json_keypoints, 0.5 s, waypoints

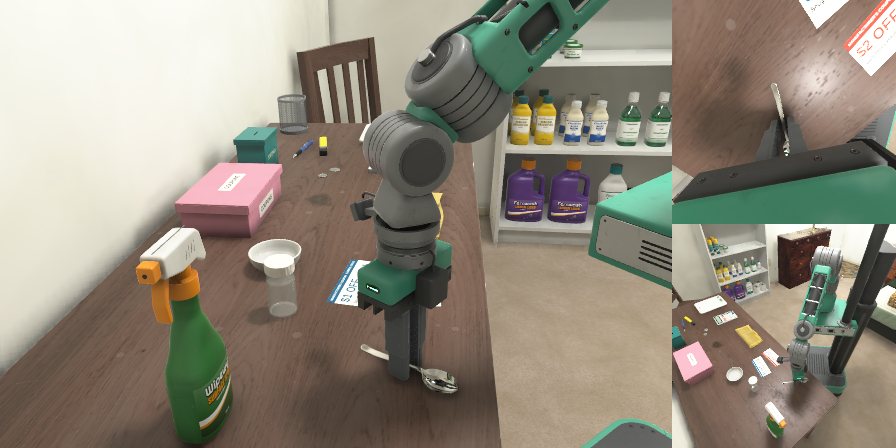R 209 486 14, 0 0 -100, 21 -98 0, 14. Camera -198 844 453, 76 -50 -43, -57 -82 -4
{"arm": {"points": [208.9, 486.9, 133.6, 205.1, 503.2, 13.6, 212.2, 469.7, 13.7]}}

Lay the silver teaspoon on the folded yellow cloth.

{"arm": {"points": [208.8, 487.0, 133.3, 206.2, 498.1, 13.3, 211.0, 475.4, 13.3]}}
